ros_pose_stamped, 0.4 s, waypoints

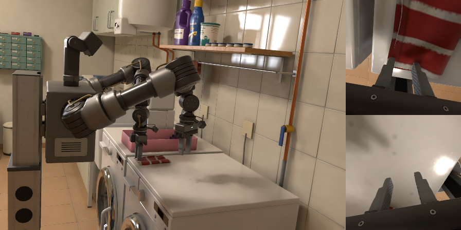R 504 -168 973, 0 0 -100, -82 -58 0, 41. L 376 86 868, 0 0 -100, 1 -100 0, 33. Base. Camera -46 -1429 1375, 35 92 -18, 94 -34 8
right_pose: {position: {x: 0.5043, y: -0.1682, z: 0.9732}, orientation: {x: -0.887, y: 0.461, z: -0.001, w: 0.002}}
right_gripper: {position: 0.0409}
left_pose: {position: {x: 0.3759, y: 0.0861, z: 0.8678}, orientation: {x: -1.000, y: -0.005, z: -0.001, w: 0.001}}
left_gripper: {position: 0.0326}
base: {forward: 0.0000, left: 0.0000, turn_left: 0.000}

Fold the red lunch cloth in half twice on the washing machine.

right_pose: {position: {x: 0.5047, y: -0.1681, z: 0.9733}, orientation: {x: -0.887, y: 0.461, z: -0.001, w: 0.002}}
left_pose: {position: {x: 0.3757, y: 0.0874, z: 0.8678}, orientation: {x: -1.000, y: -0.008, z: 0.000, w: 0.001}}
left_gripper: {position: 0.0296}
